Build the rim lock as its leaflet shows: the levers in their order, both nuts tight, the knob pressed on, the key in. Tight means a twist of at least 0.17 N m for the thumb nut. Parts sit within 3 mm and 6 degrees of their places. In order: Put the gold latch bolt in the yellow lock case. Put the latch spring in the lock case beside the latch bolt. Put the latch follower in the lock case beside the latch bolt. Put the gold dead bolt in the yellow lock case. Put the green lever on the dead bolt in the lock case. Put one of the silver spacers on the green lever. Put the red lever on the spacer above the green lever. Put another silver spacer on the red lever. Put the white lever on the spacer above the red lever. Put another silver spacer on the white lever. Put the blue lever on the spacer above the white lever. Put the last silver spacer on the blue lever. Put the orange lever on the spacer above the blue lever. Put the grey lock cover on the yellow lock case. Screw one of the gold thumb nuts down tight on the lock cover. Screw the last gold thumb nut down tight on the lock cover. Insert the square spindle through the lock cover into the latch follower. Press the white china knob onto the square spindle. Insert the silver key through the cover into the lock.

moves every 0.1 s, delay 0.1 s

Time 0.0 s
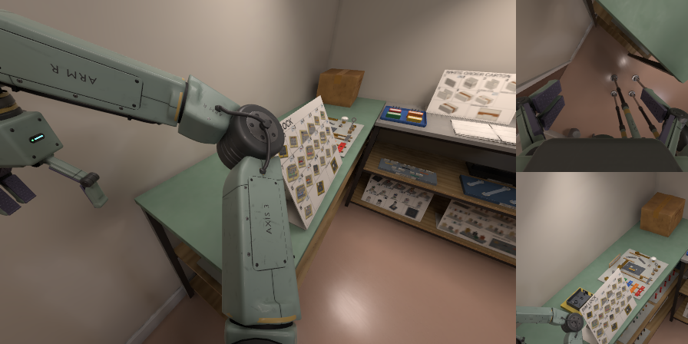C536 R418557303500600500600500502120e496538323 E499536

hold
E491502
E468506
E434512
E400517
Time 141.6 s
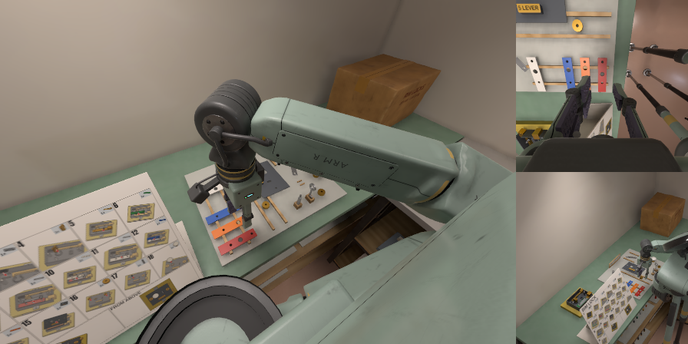C548 R490595302499600500551500414037e573552269 E470548

R500518500e499518500
R500518500e499518500
R500519500e500519500
R500519500e500519500
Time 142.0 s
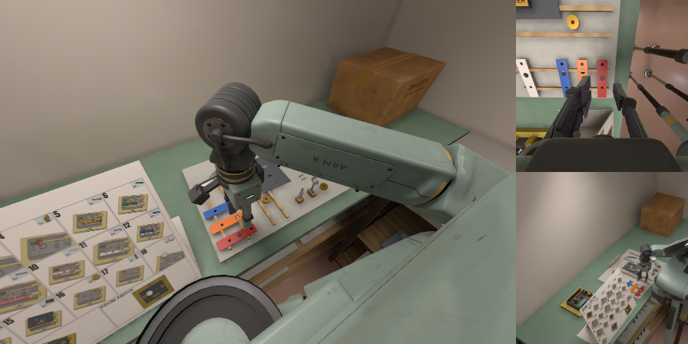C548 R490595302499600500551501414037e573552269 E470548

R500519500e500519500
R500517500e499518500
R500520500e499520500
R500521500e500521500
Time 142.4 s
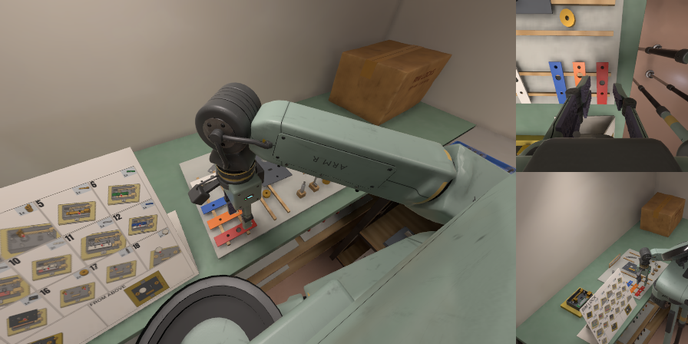C548 R490595302499600500551501414037e573552269 E470548

R500520500e500520501
R500515500e499517500
R500508500e499512500
hold
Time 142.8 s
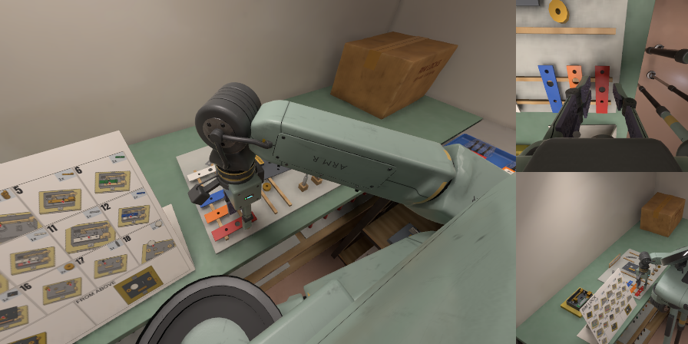C548 R490594302499600500551501414037e573551269 E470548

R500500500
hold
hold
R500502500
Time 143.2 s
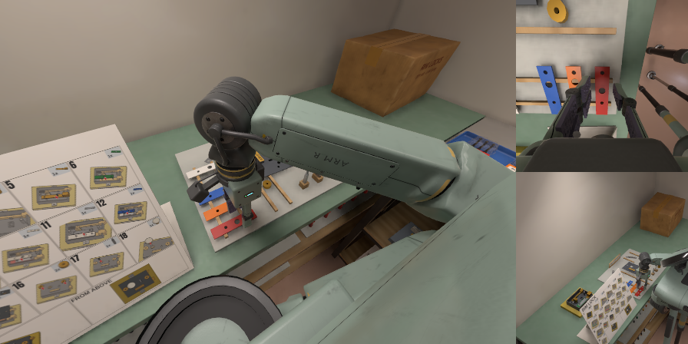C548 R490593302499600500551501414037e573550269 E470548

R500503500
R500505500
R500507500
R500508500500500499500
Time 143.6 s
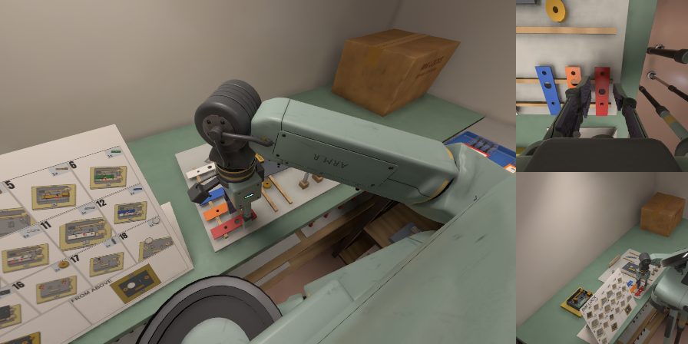C548 R490595302499600500551501414037e573551269 E470548

R500508500
R499506500
hold
R500502500
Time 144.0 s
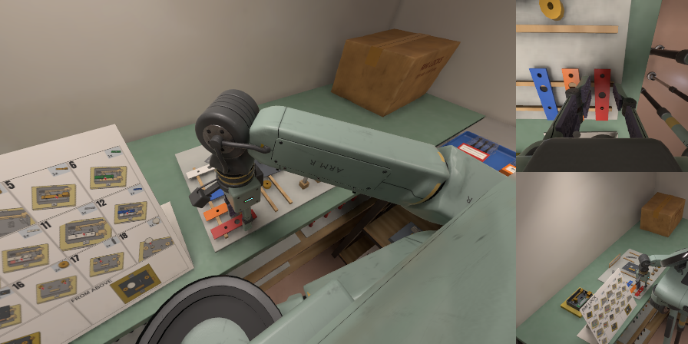C548 R490597302500600500550500414037e573552270 E470548

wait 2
R500502500499500500490
R500502500499500500490
R500502500500500500490
R501502498500500500484
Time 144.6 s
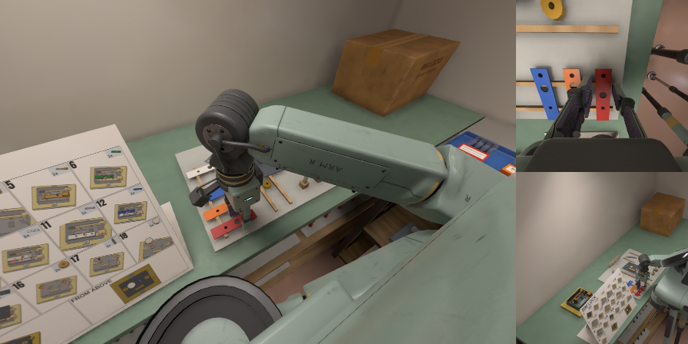C548 R490597302500600500550500414028e573552270 E470548

hold
R500502500
hold
hold
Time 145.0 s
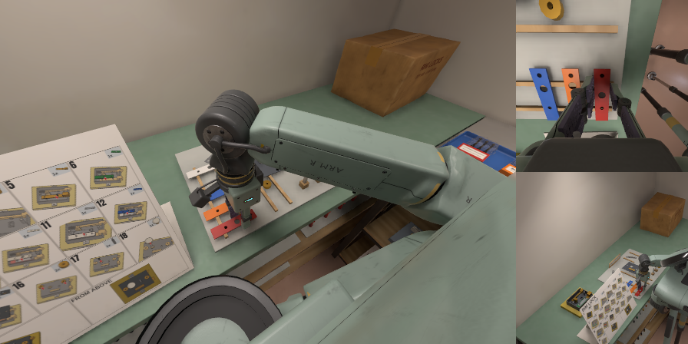C548 R490597302500600500550500414026e573552270 E470548

R500502500500500500490
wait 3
R500500500
R500495500e500494499
R500487500e500486499
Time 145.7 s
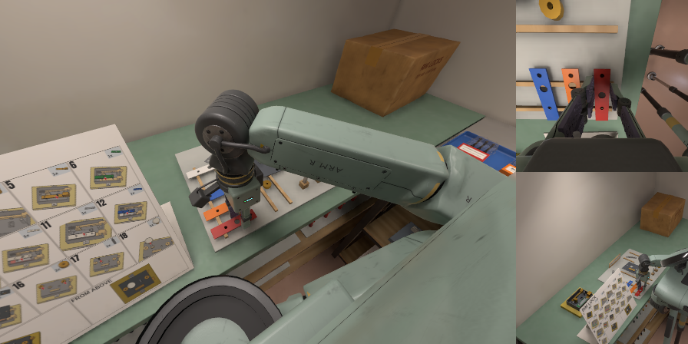C548 R490597302500600500550500414026e573551270 E470548

R500479500e500478499
R500474500e500476500
R500470500e499474500
R500473500e499475500
